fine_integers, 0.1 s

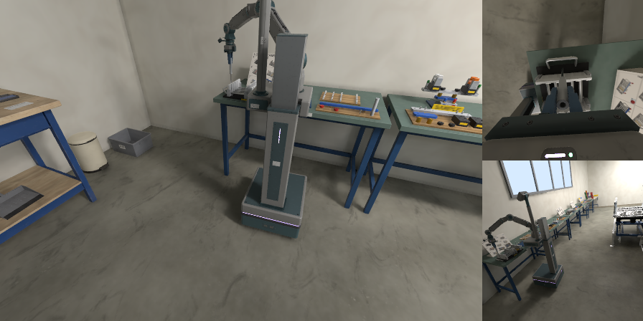R 409 516 246, 0 0 -100, 100 -9 0, 19. Base. Camera -1295 -133 569, 78 26 -57, 31 -95 0
40901,51642,24645,-23188,-21194,29,1918,0,0,0

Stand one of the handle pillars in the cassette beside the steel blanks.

41025,51606,24050,-23211,-21210,29,26,10,13,-3
